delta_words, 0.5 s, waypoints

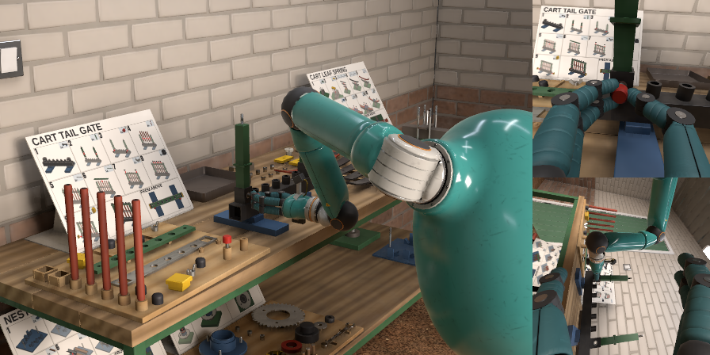R 416 561 1787, -88 -21 -43, 27 -96 -8, 126, tips 0 -75 146, 12 74 147, -12 74 147. L -23 578 1829, -85 -3 52, 52 0 85, 7, tips 0 14 144, 12 -11 146, -12 -9 145. Base. Camera 1523, 0 28 96, 100 1 0

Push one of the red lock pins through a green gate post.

R right 0t500500500i500500500m500500500 L left 5 up 1 away 4 tipaway 0 close 7t500471483i500525486m500522488 B500500500
